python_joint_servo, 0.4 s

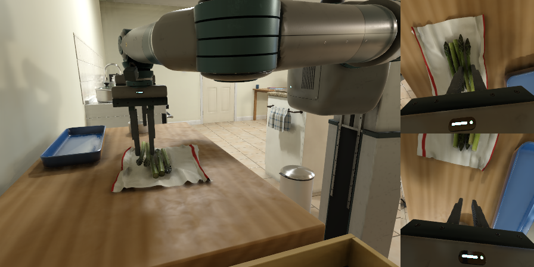R joints 89 24 -85 85 -92 95 -40, 670 -105 71, 0 -1 -100, 98 19 0, 28. L joints 85 31 -83 97 86 -95 -18, 624 135 44, 0 0 -100, 100 9 0, 25. Torso joints 677. Base. Camera 539 742 235, -10 -96 -24, -99 11 -2
right.servo_j([1.549, 0.414, -1.480, 1.488, -1.605, 1.655, -0.694])
right.gripper.move(0.028)
left.servo_j([1.478, 0.533, -1.452, 1.700, 1.498, -1.651, -0.323])
left.gripper.move(0.025)
torso.move(0.677)
base.move(0.000, 0.000, 0.000)

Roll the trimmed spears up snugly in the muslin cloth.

left.servo_j([1.470, 0.555, -1.446, 1.788, 1.499, -1.658, -0.207])
left.gripper.move(0.023)
